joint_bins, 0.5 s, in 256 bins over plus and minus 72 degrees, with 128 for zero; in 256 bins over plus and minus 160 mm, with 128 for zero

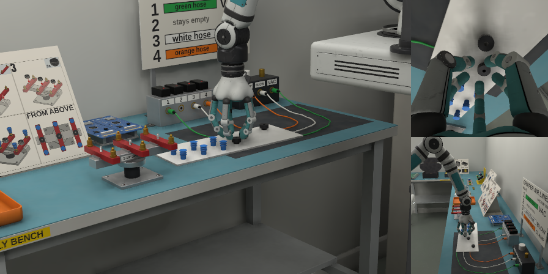R joints -12 43 115 1 22 -138, 506 100 916, 0 0 -100, -87 50 0, 40, tips 0 -26 147, 25 -8 147, 18 24 146, -16 22 147, -25 -8 147. Torso joints 833. Camera -722 1301 1399, 71 -64 -28, -67 -74 -3

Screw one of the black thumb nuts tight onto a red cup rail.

128 130 129 128 125 128 54 128 129 128 128 128 128 128 128 129 128 128 128 129 128 128 128
